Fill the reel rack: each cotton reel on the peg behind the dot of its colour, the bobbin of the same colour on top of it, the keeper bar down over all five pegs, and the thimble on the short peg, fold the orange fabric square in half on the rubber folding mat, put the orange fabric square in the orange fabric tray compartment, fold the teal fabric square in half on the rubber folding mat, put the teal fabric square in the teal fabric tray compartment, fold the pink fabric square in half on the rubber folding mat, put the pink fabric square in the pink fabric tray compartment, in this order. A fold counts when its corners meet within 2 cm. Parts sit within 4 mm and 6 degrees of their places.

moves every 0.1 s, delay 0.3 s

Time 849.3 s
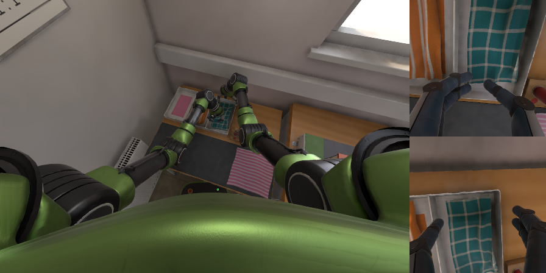C566 R539699410520597514594485471119t500431646i512567647m488567647e549634312 L516702372502600505595500470019t500519645i512482646m488482646e464638295 E497566

R497493497501500503500 L497492501
R498495498 L498495500
R499498498500500501500
hold
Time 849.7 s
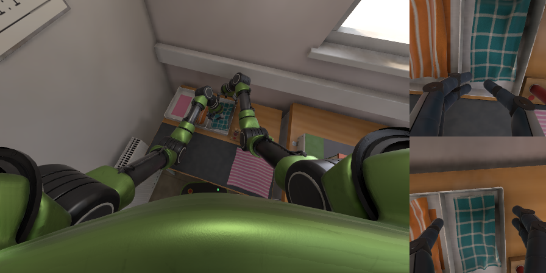C566 R537695409512598517595493470119t500431646i512567647m488567647e551637308 L515698373502600505595500470019t500519645i512482646m488482646e464638295 E497566

hold
hold
R496497494 L498498494t500501500i500499500m500499500
R492495489500499500500t500504501i500498500m500497501 L496495488500498500500t500503500i500497500m500497500
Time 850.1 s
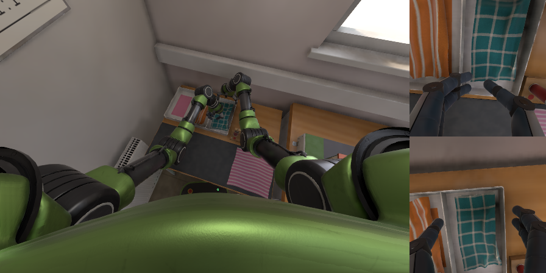C566 R537695409511598517595494470119t500431646i512567647m488567647e551637308 L514697373502600505595500470019t500519645i512482646m488482646e464638295 E497566

R485493482499497500500t500503500m500498500 L495492480500497500500
R480490476498495501500t500503500m500498500 L493490473500495500500t500504500i500496500m500496500
R476489470497494501500t500506501i500495501m500495501 L492488466499494500500t500505500i500495500m500495500
R474488467496493502500t500504500i500497500m500496500 L492487462499493500500
R473489465495492502500i500497499 L492487461498492500500t500506500i500493500m500494500
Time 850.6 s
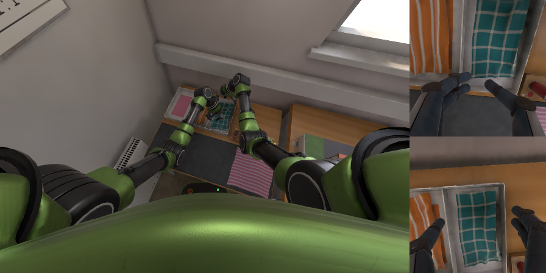C566 R535694406511598517596495471115t500434646i512565647m488565647e550639305 L513696370501600505596500472024t500521645i512480646m488480646e462640292 E497566

R472490465495491502500t500506499i500494499m500494499 L491489461498491500500i500496500
R472492466495490502500t500503499i500497499m500497499 L490491460498490500500t500508500i500492500m500492500
R471495465495490502500t500506500i500493500m500494500 L491493460499489500500t500504500i500496500m500496500
R471497465495490502500t500504500m500495500 L491495459499489500500t500508500i500491500m500491500
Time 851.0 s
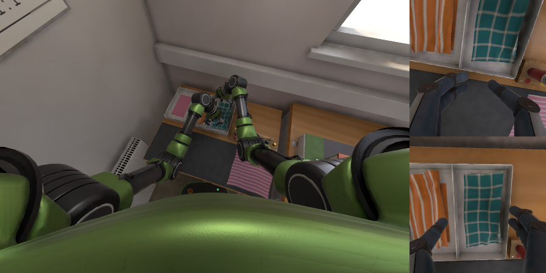C566 R528689396508599513598495479106t500438646i512561647m488561647e549642299 L513690359501600504598500479034t500526645i512475646m488475646e459646282 E497566

R471499464495490502500t500508500i500495500m500491500 L491497459498490500500t500504500i500496500m500496500
R471500465495490502500t500504500i500495500m500496500 L491499459498491500500t500509500i500491500m500491500
R471502465495491502500t500504500i500495500m500495500 L491500460498491500500t500504500i500496500m500496500
R473503467496493502500t500504500i500495500m500495500 L492501462499492501500t500507500i500493500m500493500
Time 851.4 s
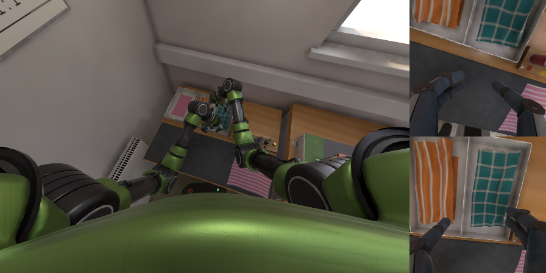C566 R516687382504600508600497493092t500445646i512554647m488554647e546645292 L509687343501600503600499493051t500535645i512466647m488466646e453652266 E497566

R476504470496494502500t500504500i500495500 L493501465499494500500t500503500i500496500m500496500
R481502476t500504500i500495500m500496500 L495501472499496500500t500504500i500495500m500495500
R486502482498497501500i500498500 L496501479
R492501489t500507500i500495500m500494500 L498501488t500502500i500498500m500498500
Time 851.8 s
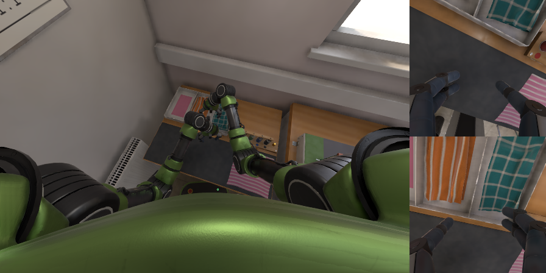C566 R506688370501600503600499503080t500451646i512548647m488547647e545647287 L506687329501600501600499504065t500542645i512460647m488460646e447654254 E497566

Rt500502500i500498500m500499500 L499501494500499500500
Ri500499500
Ri500501500
hold
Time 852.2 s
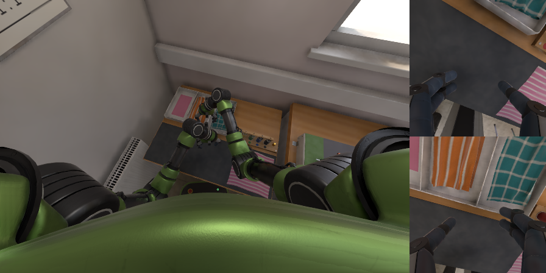C566 R502688365500600501600500507070t500456646i512543647m488542647e544648285 L505688323501600500600499507071t500544645i512456647m488456646e445654249 E497566

Rt500499500
hold
hold
L501500500
R500500500
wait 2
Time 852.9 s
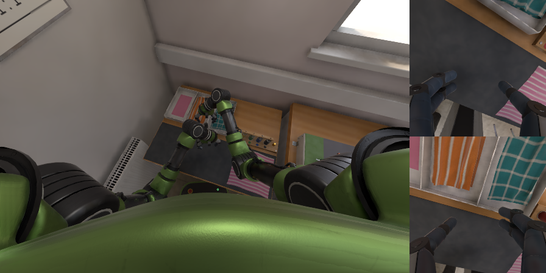C566 R502688365500600500600500507072t500455646i512544647m488543647e544648284 L505688323501600500600499507071t500545645i512456647m488456646e445654249 E497566

hold
B499500499
B493498490
B480495474
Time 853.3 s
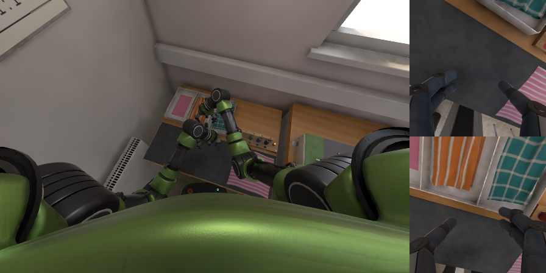C566 R501689365500600500600500507072t500455646i512544647m488543647e544648284 L505688323501600500600499507071t500545645i512456647m488456646e445654249 E497566

B467492456
B458490444
B454489439
R502499497 B454489440
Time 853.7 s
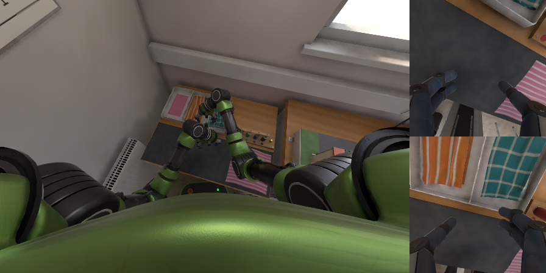C567 R507688361500600500600500505072t500455646i512544647m488543647e548647281 L510687319501600499600499506071t500545645i512456647m488456646e449653245 E497566

B461491448
B472494462
L496501503 B486497481
B496493489
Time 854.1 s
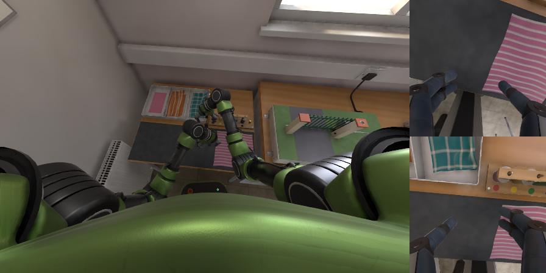C567 R502689359499600501600501505072t500455646i512544647m488543647e541649282 L505689317500600501600500506071t500545645i512456647m488456646e442655246 E497566

B497481482
B492467469
B488458461
B487458461
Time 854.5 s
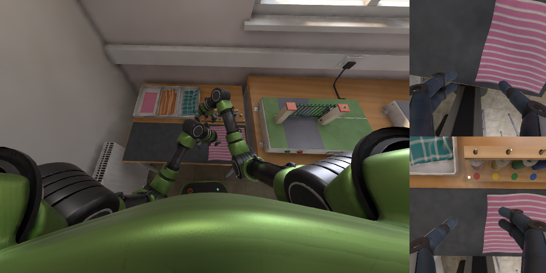C566 R502689367501600500600499505072t500455646i512544647m488543647e545649285 L504689324502600500600498506071t500545645i512456647m488456646e445654252 E497566

B490467469
B495484484
hold
hold
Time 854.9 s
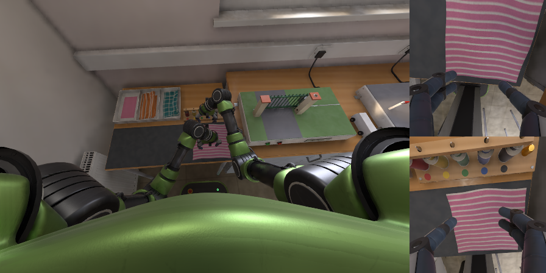C566 R507688360499600501600501505072t500455646i512544647m488543647e546648279 L510687318500600500600500505071t500545645i512456647m488456646e446653246 E497566

hold
hold
hold
hold
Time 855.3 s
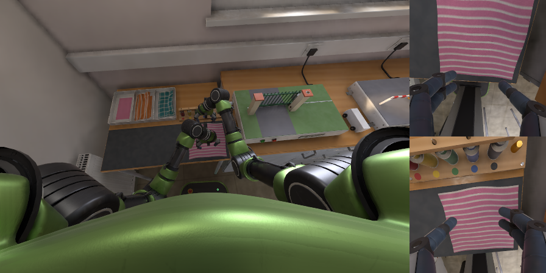C567 R499693362501600500600499507072t500455646i512544647m488543647e543652281 L502693320501600500600499507071t500545645i512456647m488456646e444658245 E497566

hold
hold
hold
hold
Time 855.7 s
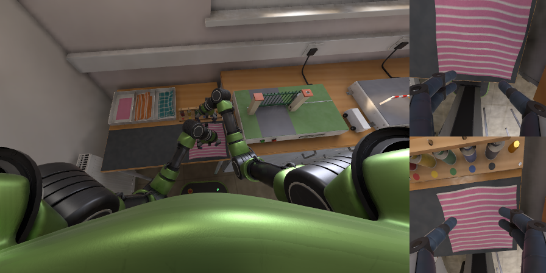C566 R501688363499600500600501507072t500455646i512544647m488543647e543648283 L505688321500600500600500508071t500545645i512456647m488456646e444654247 E497566

hold
R502505500 L501506498
R502512501 L501513497
R501522503 L500522496
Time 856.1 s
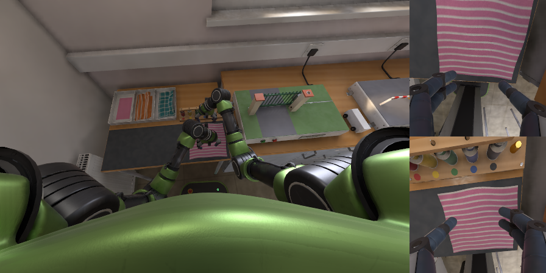C567 R502693361500600500600500506072t500455646i512544647m488543647e544652280 L505692319501600500600499507071t500545645i512456647m488456646e445658245 E497566

R500527504 L500528496
R501531505 L500532496
R501531505 L501533495500500501500
R501532504 L501532496
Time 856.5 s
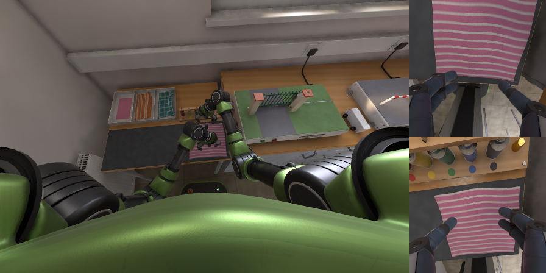C566 R501695364500600500600500507072t500455646i512544647m488543647e544648283 L505694320501600500600499508071t500545645i512456647m488456646e443654245 E497566

R500531503 L501531496
R500527502 L500527497
R500521502 L500521497
R500512500 L500512498
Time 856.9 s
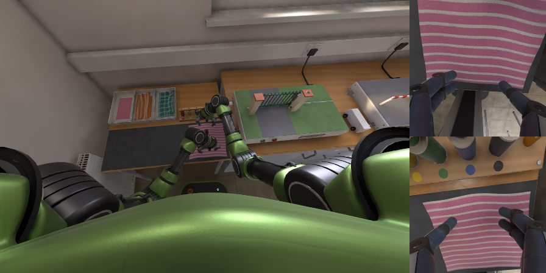C567 R502710364500600500600500507072t500455646i512544647m488543647e544652282 L505710317500600500600500507071t500545645i512456647m488456646e443658242 E497566

L500505499500501500500
hold
hold
hold
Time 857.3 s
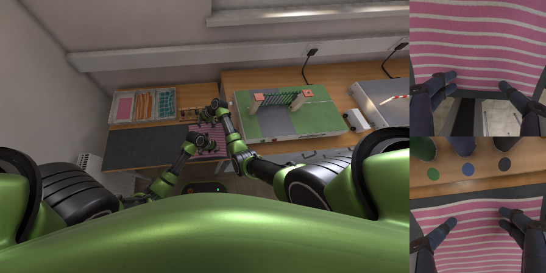C567 R502717364500600500600500506072t500455646i512544647m488543647e544651283 L505717316500600500600500507071t500545645i512456647m488456646e442658242 E497566

R500502499 L500502499
R499507499 L499506500
R498509499 L499508500
R498507499 L499507500
R499504499 L499505499
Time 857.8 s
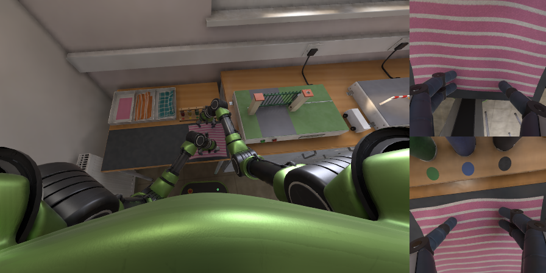C567 R502717364500600500600500507072t500455646i512544647m488543647e544652283 L505717316500600500600500506071t500545645i512456647m488456646e442658242 E497566

R500504499500500500500 L500503499
R500503499 L500503499
R500502499
hold
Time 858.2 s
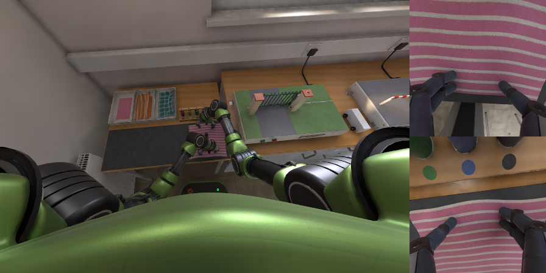C567 R501719364500600501600500506073t500455646i512544646m488544646e543651283 L505719317500600500600500506071t500545645i512456646m488456646e442658242 E497566

L499502499
hold
Lt500501500
hold
R501501499 Lt500501501m500500501
L500501499
Ri500499501
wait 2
Ri500499500
R500502499500500500500 Lt500502500
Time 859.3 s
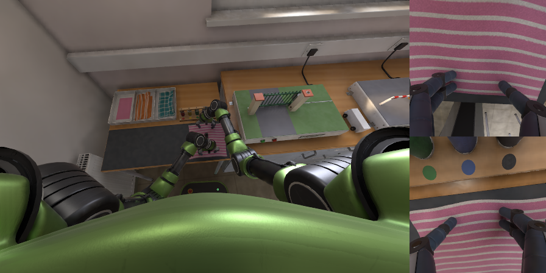C567 R502719365500600500600500506072t500455646i512544647m488544647e543651284 L505719317500600500600500506072t500545646i512456647m488456647e442658243 E497566

hold
Lt500502499
hold
L500502499
Lt500499500
L499502499m500500499
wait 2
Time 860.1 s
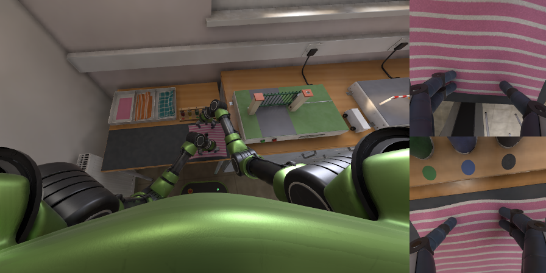C567 R501719365500600501600500506072t500455646i512544647m488544647e543651284 L505719317499600500600501506073t500546645i512456647m488456647e442658243 E497566

Rt500503500i500498500m500498500 Lt500496500i500502500m500502500
Rt500508500i500494500m500494500 Lt500491500i500506500m500506500
Rt500514498i500490499m500490499 Lt500486499i500511500m500510500
Rt500514498i500488499m500489499 L500502499t500485499i500512500m500511500
Rt500513498i500488499m500489499 Lt500488498i500513499m500510499
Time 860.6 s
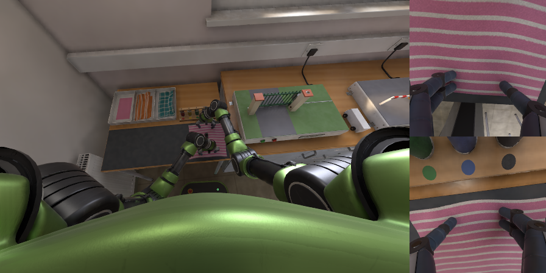C567 R501719365500600501600500506072t500455646i512544647m488544647e543651284 L505719317499600500600501506072t500545645i512456646m488457646e442658243 E497566

Rt500506500m500491500 Lt500493499
R499502499i500492500 Lt500497500m500505500
Rt500487502i500505501m500509501 L501502499500500499500t500500501i500509500
R500499499500500500500i500508501m500511501 L500500499500500500500t500501501
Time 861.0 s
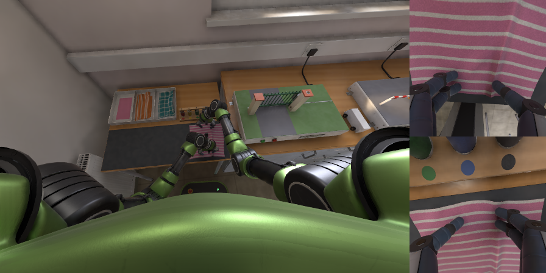C567 R502719365501600501600499506047t500471644i512536646m488534646e543651284 L505719317499600500600501506049t500530644i512461646m488468646e442658243 E497566

Rt500488501i500508501m500512501 Lt500501501
Rt500493500i500507500m500509500 Lt500500501i500505500m500502500
Rt500495500i500503500 Lt500499500m500502500
Lt500498500i500503500m500502500
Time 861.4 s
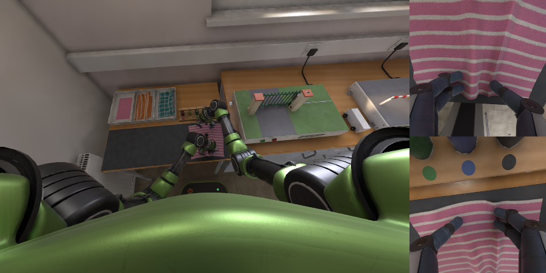C567 R501719365501600501600499506060t500462646i512539647m488538647e543651284 L505719317499600500600501507043t500529644i512468646m488470646e442658243 E497566

R500500499m500498500 Lt500499500m500502500
Ri500500501m500496500 Lt500499500
Ri500499500 L499500499
R500498499t500499500 L500498499t500500501m500500501
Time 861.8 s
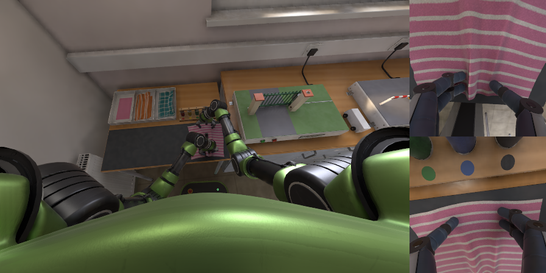C567 R502719365501600501600499506069t500458646i512542647m488544646e543651283 L505719317499600500600501506039t500528645i512472646m488472646e442658242 E497566

R499497499 L499497499t500503501i500498501m500497501
R496496499 L498497499i500497501
R494497499t500501500i500499500 L497497499m500497500
R493498499t500502500 L496498499i500498500
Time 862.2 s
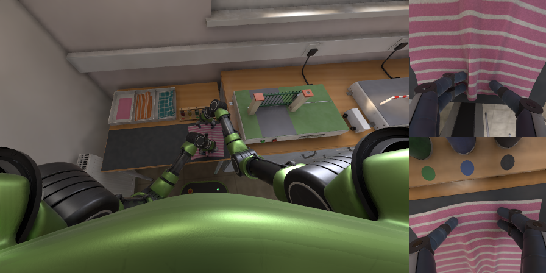C567 R502719365501600501600499506067t500457646i512541647m488541646e543651283 L505719317499600500600501506038t500528645i512473646m488473646e442658242 E497566

R494499499 L496499499t500501500
R496499500
hold
hold
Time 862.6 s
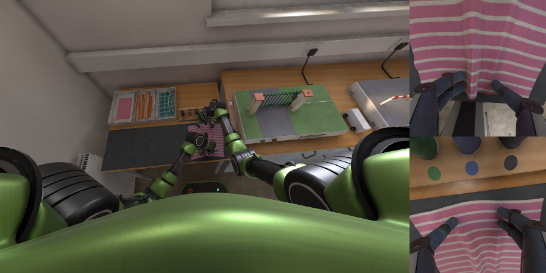C567 R500718364501600501600499506066t500458646i512540647m488541646e542651283 L503718317499600500600501506044t500531646i512470647m488470647e442658242 E497566

R500499499
hold
R500501499 L501501499
R499504499 L502503499
R499505499 L503505499
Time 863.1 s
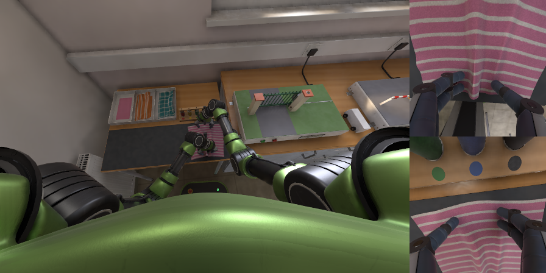C567 R499718365501600501600499506065t500459646i512540647m488541646e542651284 L503718317499600500600501506045t500531646i512469647m488469647e442658241 E497566

R500505499 L502505499
R500504499 L501505499
L500504499
Rm500499500 L500503499i500501500m500501500
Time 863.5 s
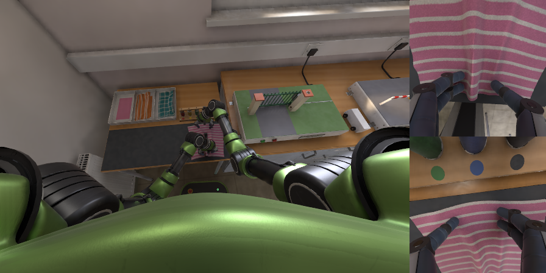C567 R499719365501600501600499506065t500459645i512540647m488541646e542651284 L504719317499600500600501506044t500530645i512469647m488469647e442658242 E497566

R501503499 Lt500502501
Lt500503501i500502500m500502500
R501502499m500498500 L500502499
Ri500498500
Lt500504501
L500502499i500502500
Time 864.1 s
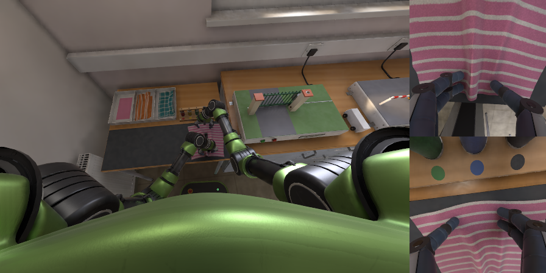C567 R499719365501600501600499506065t500459645i512541647m488541646e542651285 L504719317499600500600501506044t500530645i512469647m488469647e442658243 E497566

hold
Lt500504501
Lm500501500
Lt500505500
Rm500498501
Ri500498500 L500502499
L500502499500500500500t500504501
Ri500499500
Ri500501500 Lt500503501
hold
Lt500502501i500501499
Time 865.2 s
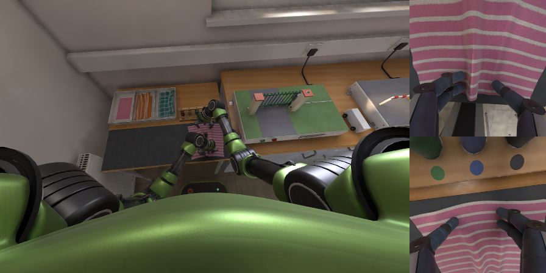C567 R499719365501600501600499506064t500459645i512539647m488540647e542651284 L504719317499600500600501506045t500533645i512470647m488470647e442658242 E497566

Rt500500501m500497500 L500503499500500500500
hold
Li500499500m500500501
Rm500498499
Li500499501
hold
Rt500501499i500499500 Lt500502500
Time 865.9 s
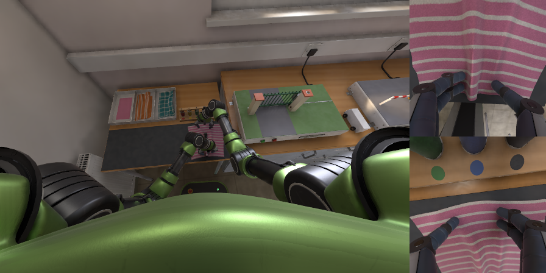C567 R499719365500600501600500506063t500459646i512540647m488539647e542651285 L504719317500600500600500507045t500532646i512470646m488470647e442658242 E497566

Rm500501500 L500502499m500499500
Rm500499500
Rt500507500i500495500m500495500 Lt500501500
Rt500512498i500491499m500491499
Rt500515498i500489499m500490499 L499502499
R501503499t500514498i500489499m500490499
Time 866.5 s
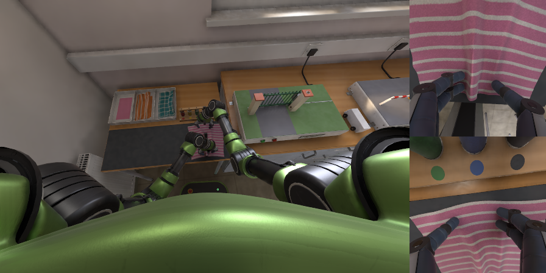C567 R499719365501600501600499506062t500459645i512540646m488537646e542651284 L504719317500600500600500506045t500532646i512470647m488470647e442658242 E497566

Rt500507500 L499503499i500499500m500499500
Rt500502501m500496500
Rt500499501i500492500
Ri500494500m500500501 L499502499t500501501
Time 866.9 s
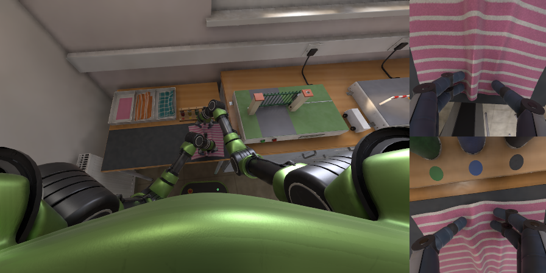C567 R499719365501600501600499506038t500475643i512534646m488526645e542651284 L504719317500600500600500506045t500532645i512470647m488470647e442658242 E497566

Rt500495501i500498500m500503501
Rt500492502i500501501m500507501
Rt500491502i500503501m500508501 L500503499
Rt500490502m500509501 Lt500501500
R500502499t500490502m500507501 Lt500501500
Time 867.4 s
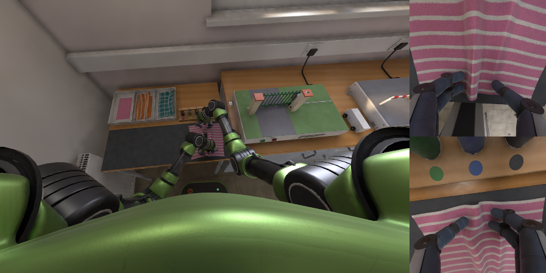C567 R499719365501600501600499506037t500474644i512531646m488526646e542651285 L504719317500600500600500506045t500532646i512469647m488470646e442658242 E497566

Rt500490501i500503500m500506500
Rt500490501m500505501 L499502499
Rt500490501i500503501 Lt500501500i500501500
Rt500491501
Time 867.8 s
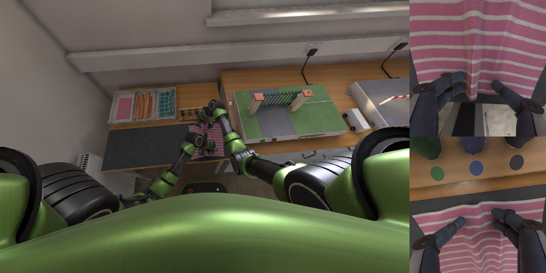C567 R499719365501600501600499506046t500470645i512532646m488533646e542651285 L504719317500600500600500506045t500532646i512469647m488469646e442658242 E497566

Rt500499500i500500501m500501500
Rt500508499i500495499m500495499 L499503499
R500502498t500513497i500491498m500491498
Rt500515497i500489498m500490498 Lt500499500
